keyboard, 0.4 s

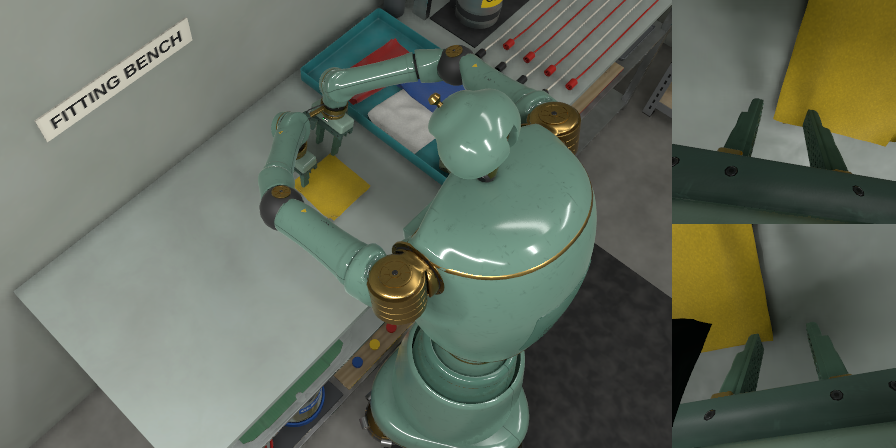R -14 1534 1114, -13 98 -15, -72 1 69, 45. L -90 1537 1015, 3 100 2, 72 -1 -69, 42. Base. Camera 2330, 1 87 49, 100 -1 0

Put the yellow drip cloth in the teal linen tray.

R> r2 x3 L> r3
